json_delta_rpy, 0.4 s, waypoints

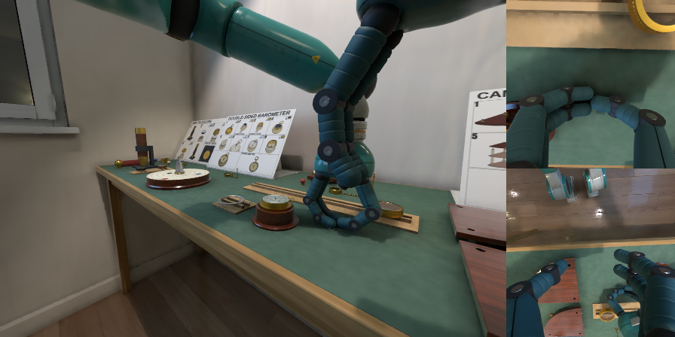R 319 26 133, 0 0 -100, 15 99 0, 63, tips 0 -41 145, 12 39 146, -12 39 147. L 502 98 0, 0 0 -100, -19 -98 0, 0, tips 0 9 129, 12 -5 130, -12 -6 131. Base. Camera 169 51 154, 82 54 -17, 55 -83 0

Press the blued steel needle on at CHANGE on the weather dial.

{"right": {"thumb": {"thumb_x": 0.0, "thumb_y": -0.5, "thumb_z": 0.0}, "index": {"index_x": 0.0, "index_y": 0.8, "index_z": 0.0}, "middle": {"middle_x": 0.0, "middle_y": 0.3, "middle_z": 0.0}}, "left": {"position": {"x": 0.0, "y": 0.1, "z": -0.3}, "grip": 0.10, "thumb": {"thumb_x": 0.0, "thumb_y": 6.7, "thumb_z": -0.1}, "index": {"index_x": 0.0, "index_y": -11.1, "index_z": -0.2}, "middle": {"middle_x": 0.0, "middle_y": -10.0, "middle_z": -0.2}}}
